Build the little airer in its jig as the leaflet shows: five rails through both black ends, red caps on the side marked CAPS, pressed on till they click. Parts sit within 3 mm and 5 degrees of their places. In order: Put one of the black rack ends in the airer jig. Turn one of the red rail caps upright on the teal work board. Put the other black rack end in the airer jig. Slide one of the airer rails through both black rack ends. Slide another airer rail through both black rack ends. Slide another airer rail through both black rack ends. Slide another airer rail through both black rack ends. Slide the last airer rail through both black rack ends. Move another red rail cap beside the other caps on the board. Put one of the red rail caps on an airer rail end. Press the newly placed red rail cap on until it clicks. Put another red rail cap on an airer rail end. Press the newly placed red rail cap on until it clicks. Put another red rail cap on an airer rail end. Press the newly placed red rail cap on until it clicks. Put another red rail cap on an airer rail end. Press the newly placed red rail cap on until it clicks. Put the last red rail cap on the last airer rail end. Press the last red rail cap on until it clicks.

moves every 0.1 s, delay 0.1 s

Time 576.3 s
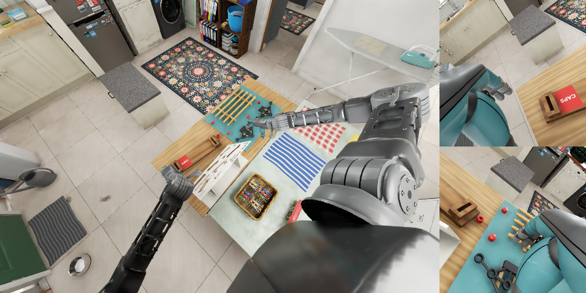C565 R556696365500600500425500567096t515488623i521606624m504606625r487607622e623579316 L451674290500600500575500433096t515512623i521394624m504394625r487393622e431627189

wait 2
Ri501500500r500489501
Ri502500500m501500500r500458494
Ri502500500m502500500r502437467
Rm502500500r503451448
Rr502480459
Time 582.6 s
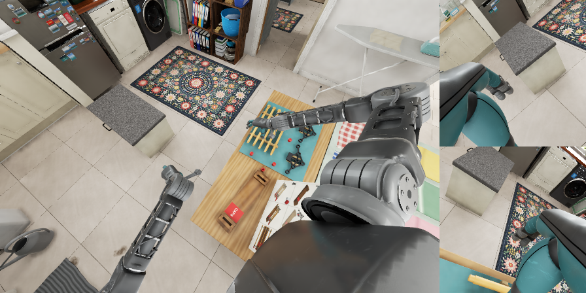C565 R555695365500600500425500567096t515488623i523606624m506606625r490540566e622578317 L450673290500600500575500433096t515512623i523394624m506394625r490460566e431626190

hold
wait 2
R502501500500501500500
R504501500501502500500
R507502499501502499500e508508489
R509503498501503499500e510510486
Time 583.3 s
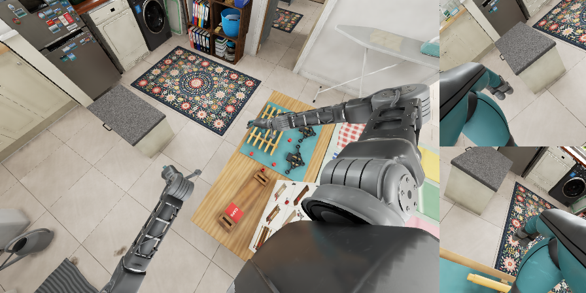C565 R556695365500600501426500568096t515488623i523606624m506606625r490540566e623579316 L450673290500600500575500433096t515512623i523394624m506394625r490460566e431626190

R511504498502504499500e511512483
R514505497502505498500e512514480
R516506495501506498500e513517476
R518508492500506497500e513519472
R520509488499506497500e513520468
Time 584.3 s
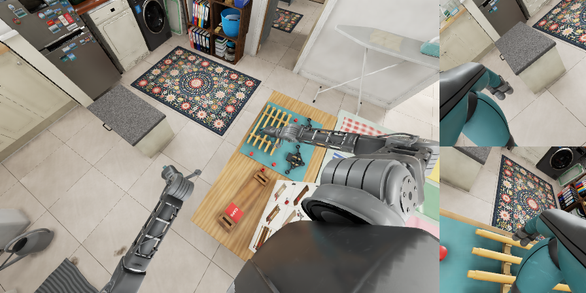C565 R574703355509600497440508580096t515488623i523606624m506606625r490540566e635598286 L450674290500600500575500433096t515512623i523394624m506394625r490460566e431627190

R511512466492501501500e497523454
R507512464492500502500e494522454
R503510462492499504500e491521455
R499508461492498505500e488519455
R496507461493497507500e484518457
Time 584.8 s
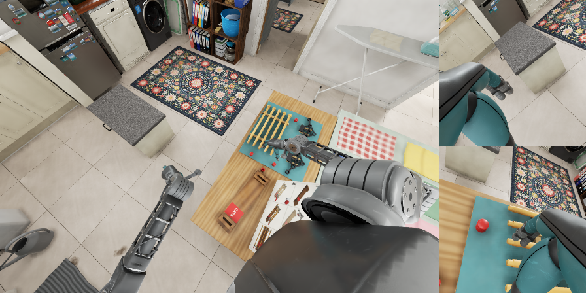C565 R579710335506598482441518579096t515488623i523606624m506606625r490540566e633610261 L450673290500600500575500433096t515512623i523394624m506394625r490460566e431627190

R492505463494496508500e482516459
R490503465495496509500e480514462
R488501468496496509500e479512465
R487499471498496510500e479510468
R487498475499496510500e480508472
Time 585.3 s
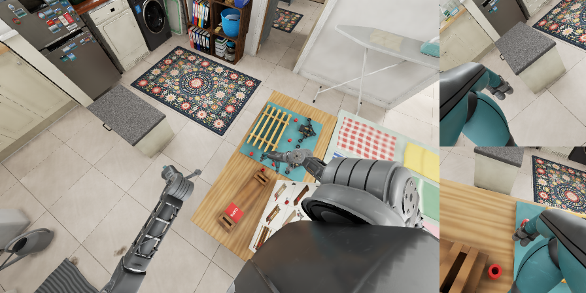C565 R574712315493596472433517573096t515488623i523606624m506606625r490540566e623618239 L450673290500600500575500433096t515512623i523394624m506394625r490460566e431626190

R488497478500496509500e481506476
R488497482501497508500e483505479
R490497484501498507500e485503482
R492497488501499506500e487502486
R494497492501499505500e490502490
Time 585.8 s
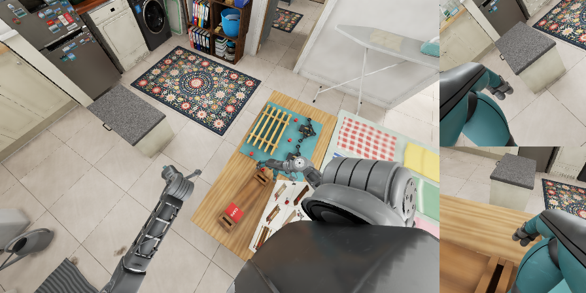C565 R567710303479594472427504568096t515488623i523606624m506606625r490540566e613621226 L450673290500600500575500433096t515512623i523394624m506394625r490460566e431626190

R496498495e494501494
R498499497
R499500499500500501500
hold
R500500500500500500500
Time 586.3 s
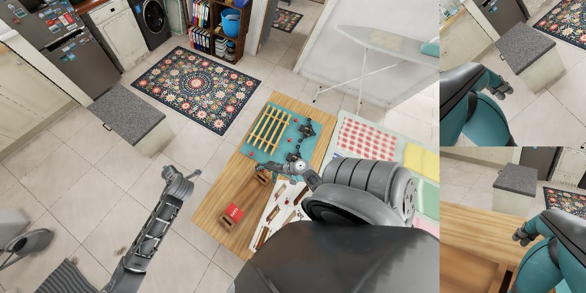C565 R565709300475593473426500568096t515488623i523606624m506606625r490540566e610622223 L450673290500600500575500433096t515512623i523394624m506394625r490460566e431626190

hold
R500505500 L502501497500502500500t500490501i500514501m500511500
R500516500 L505504492500508500500t500488501i500515501m500512500
R500525499e499508510 L509507485500514500500t500486501i500512500m500512500
R499528499e507505516 L512510478500520500500t500488500i501511500m500512500
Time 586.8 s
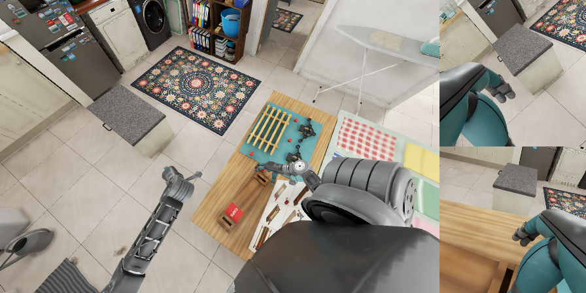C565 R565712300475593472426500568096t515488623i523606624m506606625r490540566e609623224 L451674289500600500571500430084t515504624i523407626m506403625r490460566e430626188

R500525500e512501519 L516513474500525500500t500488500i501512500m500512500
R500521500500499499500e512500518 L517513472500526500500t500488500i500512500m500512500
R498515501e508501515 L516512472500526499500t500489500i500512500m500512500
R494508505500498500500 L517512472500527499500t500490500i500510500m500512500
R490503508500496500500 L517512472500527499500t500491500i500505500m500507500
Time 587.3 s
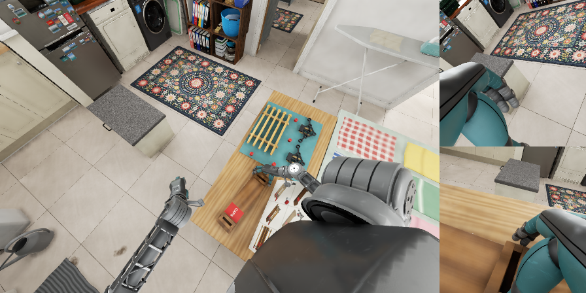C565 R564724300475593472426501567096t515488623i523606624m506606625r490540566e614624233 L459680275500600500534500406047t515485625i524424626m506421625r490460566e423622172

R489501510500496500500 L516512472500526500500t500497500i500503500m500505500
R487500511500496500500 L515512472500526500500t500497500m500503500
R487500510500496500500t499503501 L516512472500527499500i500502500e486481489
R487500510500496500500 L516511472500527499500t501491498i499505499m500504499r500499498
R487500510500496500500t499504501 L515512471499527500500t500498500i500501500m500501500r500499500
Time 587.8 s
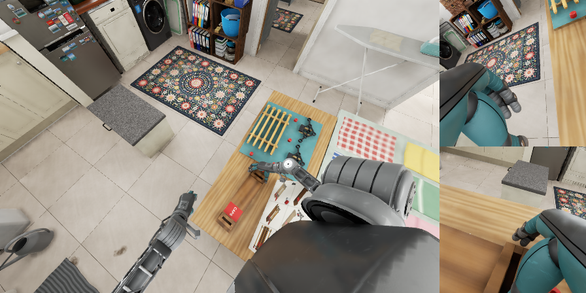C565 R558725305478593470421501561096t515486622i523606624m506606625r490540566e613628240 L469687260500600501483500401031t515477625i524431626m506431625r490460566e416615162

R488499509500496500500 L516512472499526500500i500499500r500500501
R489499508501496500500t499504501 L515511475500525499500
R491500506501497500500 L513510478500522499500
R495500503500498500500t500503501 L509508483499517500500
R500496501 L506505489499510500500
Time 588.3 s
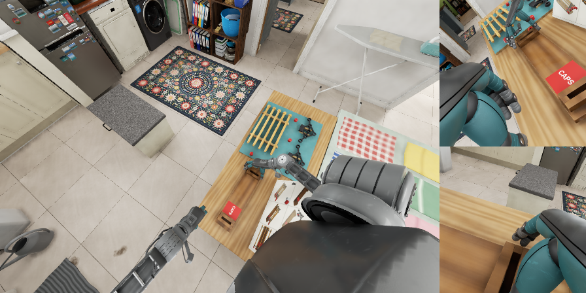C565 R552725309480593469417500556096t514488623i523606624m506606625r490540566e612630246 L477693245500600501440501420028t515475625i524432625m506432625r490460566e410606163

R504488500 L503503496499504500500
R509478501501499500500 L501501499
R516467506502495500500t500499500
R526463510504490500500 L501500500500500500500
R539466514506485499500t500498500
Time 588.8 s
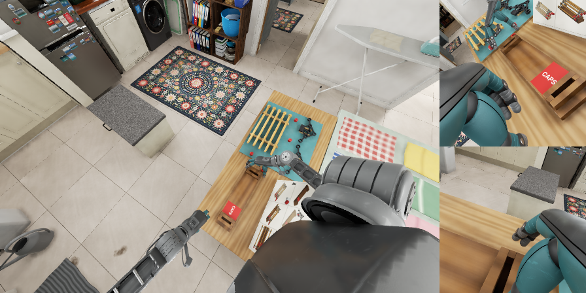C565 R556716311481593470415500552096t515490624i523606624m506606625r490540566e618626245 L479694242500600500433500426028t515475625i524432625m506432625r490460566e409604165

R548472515508481499500
R552476516509479499500
R554481515509479499500
R557489514509479499500
R559498512509480498500e502499510
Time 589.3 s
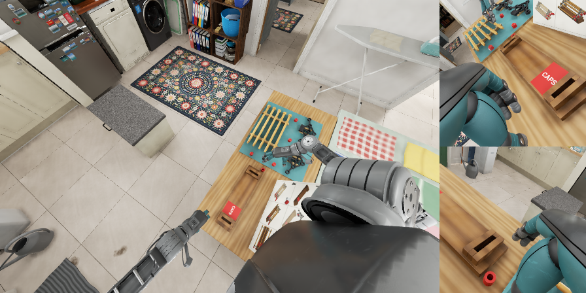C565 R582701319492598480402496520096t515488623i523606624m506606625r490540566e629614251 L479694242500600500433500426028t515475625i524432625m506432625r490460566e409604165

R560505510509480498500e499503511
R559510507508481498500
R558512507508482498500
R550511506507485499500
R537509504505489499500
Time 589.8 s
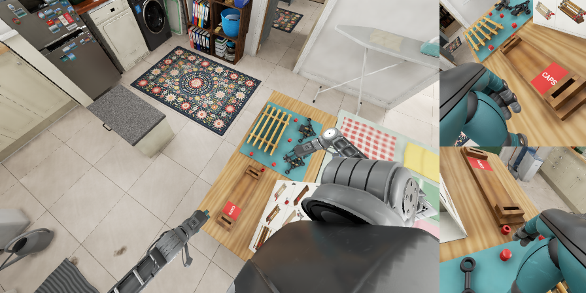C565 R615704325499600495402498483096t515488623i523606624m506606625r490540566e631613259 L479695242500600500433500426028t515475625i524432625m506432625r490460566e409604165

R523505502503493498500
R510502501
R502501500500499499500
hold
hold
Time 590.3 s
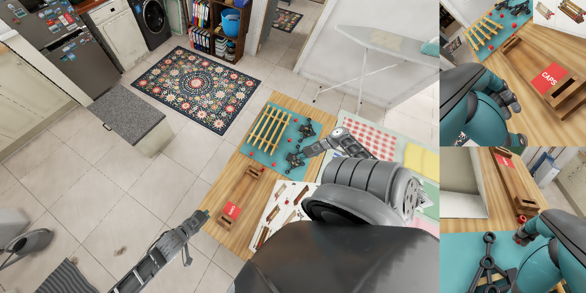C565 R626706326500600500404500471096t515488623i523606624m506606625r490540566e631612264 L479695242500600500433500426028t515475625i524432625m506432625r490460566e409604165

R500510500
R500519500
R499526500
R500529500
R500526500
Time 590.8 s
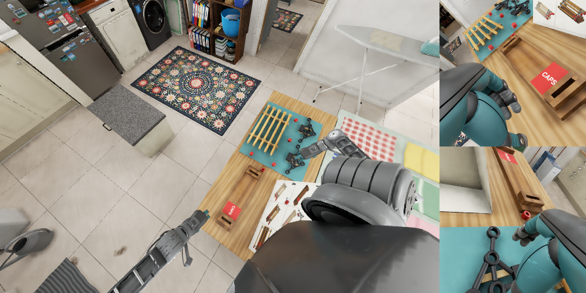C565 R626713326500600500404500471096t515488623i523606624m506606625r490540566e628616267 L479695242500600500433500426028t515475625i524432625m506432625r490460566e409604165

R499519500
R500515500
R500514500
R500512501
R500511500
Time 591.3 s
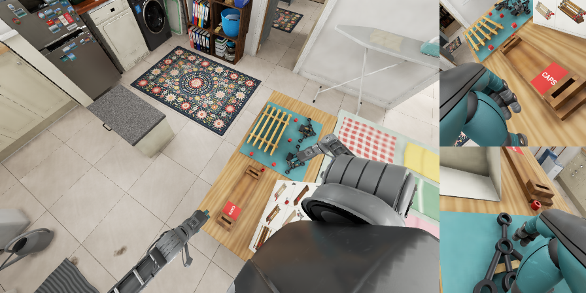C565 R626724326500600500404500471096t515488623i523606624m506606625r490540566e623621273 L479695242500600500433500426028t515475625i524432625m506432625r490460566e409604165

hold
R500502500
hold
hold
Rt500506501i500493501m500495500
Ri500492501
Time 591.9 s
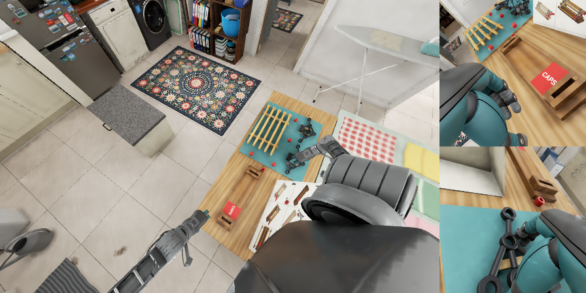C565 R626727327500600500404500471096t515488623i523606624m506606625r490540566e621623275 L479695242500600500433500426028t515475625i524432625m506432625r490460566e409604165

Rt500507501i500493500m500495500
Rm500495500
Rt500499501i501500500m500495500
Rm500495500
R500499499500499500500m500495500
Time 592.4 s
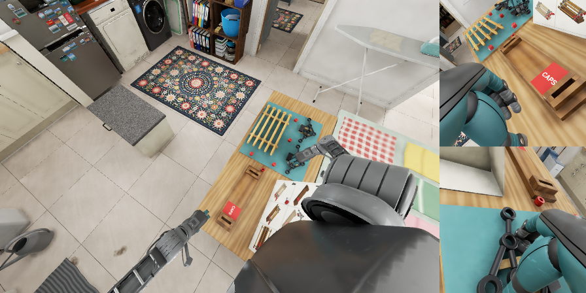C565 R626727327500600500404500471091t515493624i523598625m506598625r490540566e621623275 L479695242500600500433500426028t515475625i524432625m506432625r490460566e409604165

Rm500495500
R500500500m500495500
Rm500495500
Rm500495500
Rm500495500
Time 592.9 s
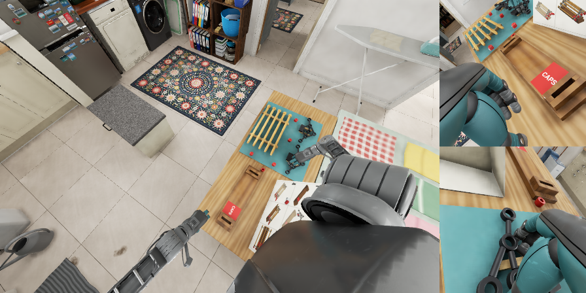C565 R625727326500600500404500470088t515492624i524599625m506590625r490540566e621623275 L479695242500600500433500426028t515475625i524432625m506432625r490460566e409604165

Rt500506502i500496501m500498500
Rt500515503i499492502m500495500r500500497
R501498500t501523503i499488502m500491499
R500495500t501523503i499489501m500490499r500500497
R500492500i499488501m500489498r500500497
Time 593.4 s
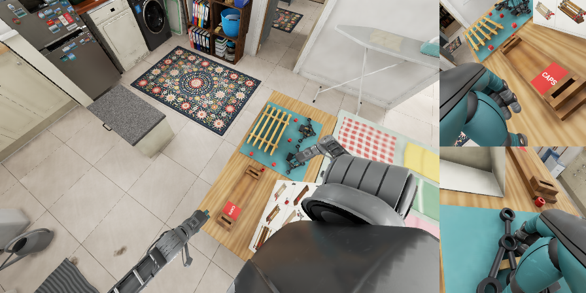C565 R626727327501600500404501470083t515494625i524596626m506588626r490541564e622622275 L479695242500600500433500426028t515475625i524432625m506432625r490460566e409604165

R500489501t499521502
R501489500r500500497
R500488500i500489501r500501497
R500490500
Rr500501497
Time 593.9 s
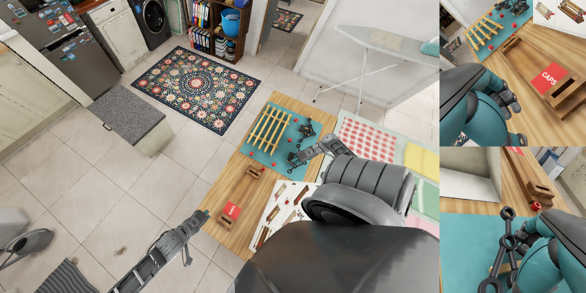C565 R626722326501600500404501470080t514496625i523595626m506588626r490541559e624620272 L479694242500600500433500426028t515475625i524432625m506432625r490460566e409604165

hold
R500499500
Rt501520502r500501499
R498494502499502500500
R493483506495504499500
